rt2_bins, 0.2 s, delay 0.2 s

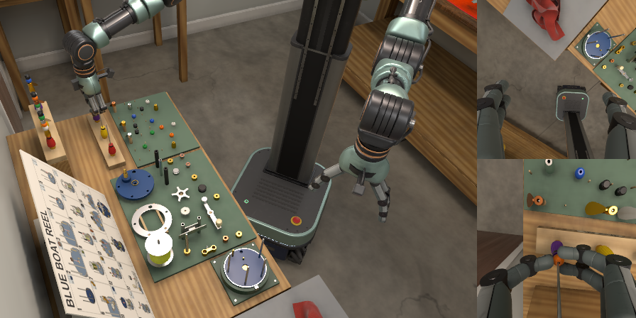R 464 -567 61, 0 0 -100, 48 88 0, 4, tips 0 -12 129, 12 9 130, -12 9 130. L 657 236 311, 0 0 -100, 0 -100 0, 126, tips 0 75 145, 12 -74 147, -12 -74 147. Base. Camera 1242 185 1007, -63 -21 -75, -39 92 7

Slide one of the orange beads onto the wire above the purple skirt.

0 128 128 128 128 128 128 233 128 125 128 128 131 128 128 131 128 128 128 128 128 128 128 0 128 128 128 128 128 128 128 128 128 128 128 128
